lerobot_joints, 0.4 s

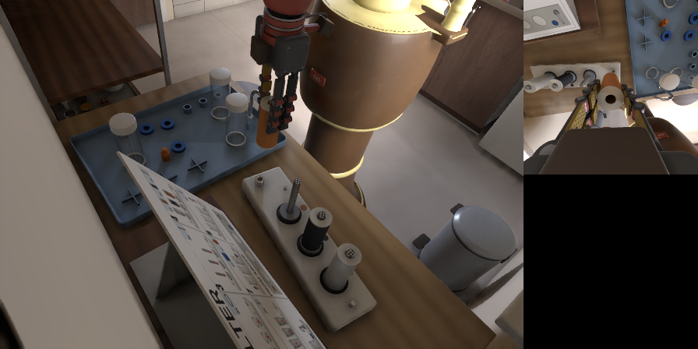R joints -21 12 35 95 -1 39 28, 528 191 278, 0 -1 -100, -12 -99 1, 41. Torso joints 379. Base. Camera 873 583 720, -42 -48 -77, -81 58 8
{"j1.pos": -21.1, "j2.pos": 11.7, "j3.pos": 34.6, "j4.pos": 94.6, "j5.pos": -0.7, "j6.pos": 39.1, "j7.pos": 28.4, "grip.pos": 31, "t1.pos": 378.9, "forward.pos": 0.0, "left.pos": 0.0, "turn_left.pos": 0.0}

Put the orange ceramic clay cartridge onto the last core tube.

{"j1.pos": -29.4, "j2.pos": 16.3, "j3.pos": 34.4, "j4.pos": 90.5, "j5.pos": 0.2, "j6.pos": 38.7, "j7.pos": 36.1, "grip.pos": 25, "t1.pos": 378.9, "forward.pos": 0.2, "left.pos": 0.0, "turn_left.pos": 0.0}
